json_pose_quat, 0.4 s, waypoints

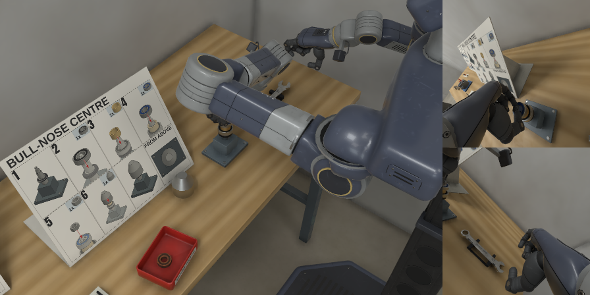R 427 -239 152, 28 -2 -96, 95 18 27, 28, tips 16 17 107, 16 77 107, 6 43 74, -10 40 66, -21 39 60. L 472 54 114, 0 0 -100, -66 -75 1, 4, tips 18 -33 107, 18 -60 109, 7 -43 65, -10 -41 58, -21 -40 53. Base. Camera -100 815 1077, 41 -53 -75, -79 -61 0
{"right": {"position": [0.427, -0.239, 0.152], "rotation": [0.113, 0.637, 0.759, 0.082], "gripper": 0.028, "thumb": [0.016, 0.017, 0.107], "index": [0.016, 0.077, 0.107], "middle": [0.006, 0.043, 0.074], "ring": [-0.010, 0.040, 0.066], "little": [-0.021, 0.039, 0.060]}, "left": {"position": [0.472, 0.054, 0.114], "rotation": [0.003, 0.935, -0.354, -0.001], "gripper": 0.004, "thumb": [0.018, -0.033, 0.107], "index": [0.018, -0.060, 0.109], "middle": [0.007, -0.043, 0.065], "ring": [-0.010, -0.041, 0.058], "little": [-0.021, -0.040, 0.053]}, "base": [0.000, 0.000, 0.000]}

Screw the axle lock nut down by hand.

{"right": {"little": [-0.021, 0.039, 0.059]}, "left": {"position": [0.474, 0.054, 0.113], "rotation": [0.002, 0.782, -0.624, -0.003], "gripper": 0.000, "thumb": [0.021, -0.055, 0.093], "index": [0.023, -0.036, 0.091], "middle": [0.007, -0.044, 0.063], "ring": [-0.010, -0.043, 0.056], "little": [-0.021, -0.041, 0.051]}}
